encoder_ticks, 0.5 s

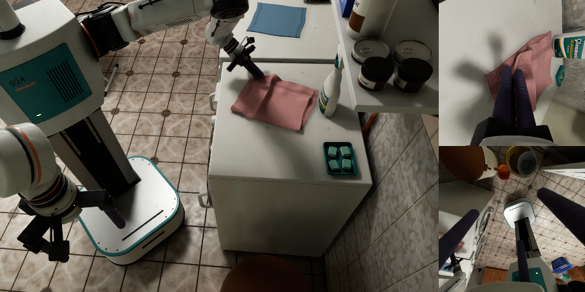R joints 146 19 43 91 117 91 -9, 591 -97 1212, 0 -1 -100, 41 -91 0, 116. L joints 116 39 -62 121 -77 92 -89, 250 716 883, 63 35 -69, 64 28 72, 9. Torso joints 784. Camera 951 -16 1789, -48 33 -81, 64 77 -5
3713,2264,2533,3088,3375,3080,1945,116,3365,2494,1342,3423,1170,3099,1040,9,784

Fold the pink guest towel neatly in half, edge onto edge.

3713,2264,2533,3088,3375,3080,1946,116,3376,2493,1317,3444,1145,3125,1024,6,784
